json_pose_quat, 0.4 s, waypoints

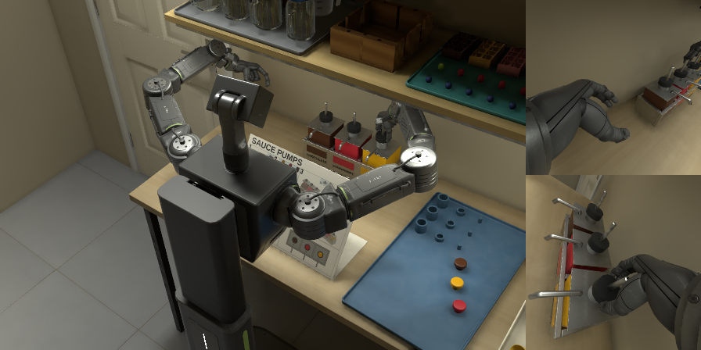R 626 -117 199, -1 -2 -100, 61 80 -2, 38, tips 11 13 104, 21 65 105, 5 63 105, -8 34 52, -17 33 47. L 580 358 243, -16 -62 -76, -97 26 0, 49, tips 13 -8 104, 20 -70 106, 5 -70 106, -8 -34 55, -18 -33 50. Base. Camera -767 -805 1391, 56 50 -66, 62 -78 -6
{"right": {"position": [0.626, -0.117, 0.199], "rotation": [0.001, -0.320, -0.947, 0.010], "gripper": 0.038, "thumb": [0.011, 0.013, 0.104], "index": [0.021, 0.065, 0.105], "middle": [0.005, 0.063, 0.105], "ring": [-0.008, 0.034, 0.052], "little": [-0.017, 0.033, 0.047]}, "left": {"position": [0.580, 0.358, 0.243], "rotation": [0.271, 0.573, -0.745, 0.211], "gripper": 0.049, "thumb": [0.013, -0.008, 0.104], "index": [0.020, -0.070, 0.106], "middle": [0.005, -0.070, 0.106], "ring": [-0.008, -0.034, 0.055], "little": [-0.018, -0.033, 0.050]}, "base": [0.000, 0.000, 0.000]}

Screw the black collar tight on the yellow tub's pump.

{"right": {"position": [0.625, -0.115, 0.202], "rotation": [-0.003, -0.672, -0.740, 0.003], "gripper": 0.024, "thumb": [0.014, 0.028, 0.102], "index": [0.020, 0.058, 0.104], "middle": [0.005, 0.056, 0.103], "ring": [-0.008, 0.034, 0.049], "little": [-0.017, 0.033, 0.045]}, "left": {"position": [0.580, 0.359, 0.243], "rotation": [0.267, 0.574, -0.746, 0.207], "thumb": [0.013, -0.008, 0.105], "middle": [0.005, -0.070, 0.105], "little": [-0.018, -0.032, 0.050]}}
